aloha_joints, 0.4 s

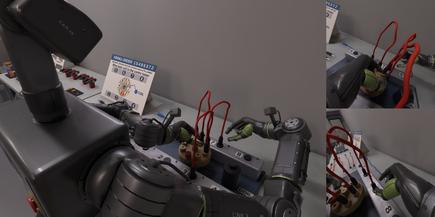R joints 50 35 -27 67 102 -84 -9, 538 -184 128, -42 63 -66, 80 60 7, 13, tips 15 27 124, 15 68 125, 7 43 70, -10 40 62, -22 40 55. L joints 62 2 -84 122 2 -112 146, 403 -123 155, 48 -64 -61, -80 -60 0, 10, tips 15 -30 123, 16 -65 125, 7 -45 63, -10 -43 56, -22 -41 51. Torso joints 429. Base. Camera -80 -381 602, 65 57 -50, 65 -76 -2
[1.080, 0.035, -1.474, 2.130, 0.038, -1.946, 2.549, 0.10, 0.015, -0.030, 0.123, 0.016, -0.065, 0.125, 0.007, -0.045, 0.063, -0.010, -0.043, 0.056, -0.022, -0.041, 0.051, 0.877, 0.616, -0.467, 1.176, 1.782, -1.463, -0.151, 0.14, 0.015, 0.027, 0.124, 0.015, 0.068, 0.125, 0.007, 0.043, 0.070, -0.010, 0.040, 0.062, -0.022, 0.040, 0.055, 0.429, 0.000, 0.000, 0.000]

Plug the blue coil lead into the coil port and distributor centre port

[1.224, 0.221, -1.349, 2.267, 0.339, -1.951, 2.316, 0.12, 0.015, -0.028, 0.124, 0.015, -0.066, 0.125, 0.007, -0.043, 0.072, -0.010, -0.041, 0.062, -0.021, -0.040, 0.056, 1.051, 0.592, -0.586, 1.210, 1.574, -1.436, 0.036, 0.13, 0.016, 0.027, 0.123, 0.014, 0.067, 0.125, 0.007, 0.044, 0.073, -0.010, 0.040, 0.064, -0.022, 0.041, 0.058, 0.429, 0.000, 0.000, 0.000]
